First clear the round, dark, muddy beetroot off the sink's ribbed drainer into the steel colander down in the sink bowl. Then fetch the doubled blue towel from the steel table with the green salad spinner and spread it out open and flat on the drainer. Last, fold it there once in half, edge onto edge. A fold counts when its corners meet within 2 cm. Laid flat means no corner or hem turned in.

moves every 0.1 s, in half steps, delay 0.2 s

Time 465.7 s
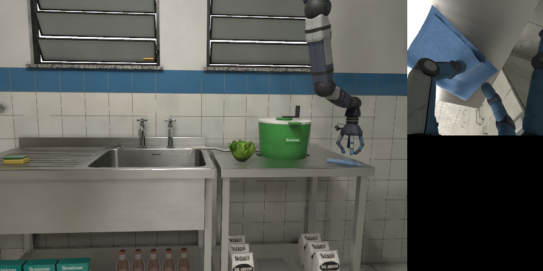C508 R691574624500600500592500461037t500472646i611500633m500525646r386500630e639490589

hold
Ri504500496
hold
hold
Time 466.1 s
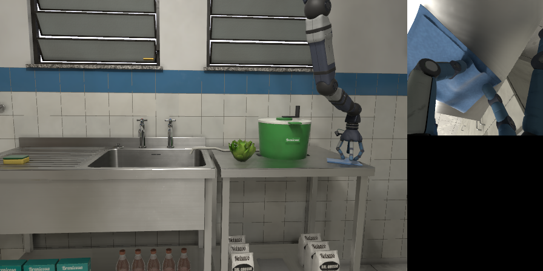C508 R691580625499600500592501461040t500472646i610500633m500528646r385500629e642489590

R500502500
R500504500i504500496
R500506500
R500506500
R500506500
R500506500i504500496
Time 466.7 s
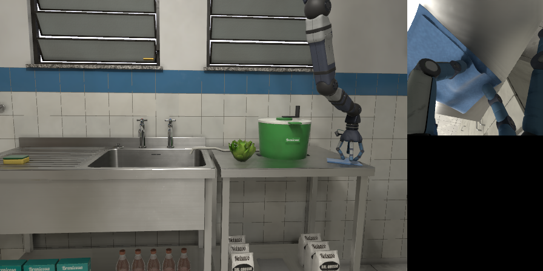C508 R691581624499600500592501461040t500472646i610500633m500528646r385500629e642489590

R500506500
R498508499m501501501
R498506499i507500494
Rt500501500i505500496m501500500
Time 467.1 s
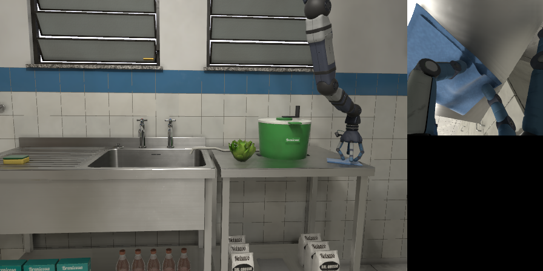C508 R692581625499600500592501461039t500472646i610500633m499527646r385500629e642489591

Rt500504499i502500498m501495499r504500504
Rt500505498i496500504m501494498r506500505
Rt500503499i494500505r506500505
Rt500501500i494500505m500499500r506500505
